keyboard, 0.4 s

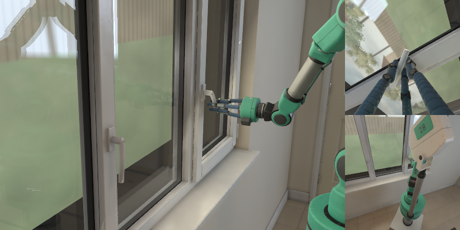R 176 443 1713, -90 1 43, 10 98 18, 27. Camera 1752, 0 28 96, 100 -2 0

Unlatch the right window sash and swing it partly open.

> d6 r16 w12 i15 l7 x27
